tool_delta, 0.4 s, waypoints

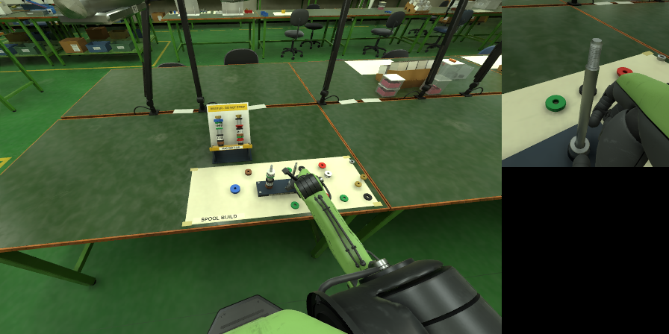R 178 625 472, -32 90 30, 69 0 72, 21, tips 17 21 106, 17 73 108, 7 43 72, -10 40 63. Base. Head -18 48. Camera 663, 0 74 67, 100 0 0

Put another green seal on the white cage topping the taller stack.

R453453467501500498504t500497500i500503500m500501501r500500503 B500500500 E501499
